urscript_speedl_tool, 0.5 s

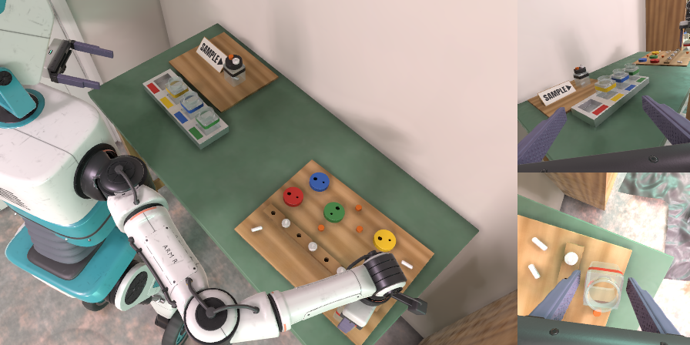R 215 937 222, 0 100 0, -59 0 -81, 78. L -489 877 940, 97 21 -10, -10 0 -100, 128. Base. Camera 996, 0 84 54, 100 0 0

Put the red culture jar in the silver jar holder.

speedl(in_tool([0.000, -0.001, 0.000, 0.00, 0.00, 0.00]), a=5) # right
rq_move(119) # right
speedl(in_tool([0.000, 0.000, 0.000, 0.00, 0.00, 0.00]), a=5) # left
rq_move(0) # left
set_base([0.000, 0.000, 0.000])
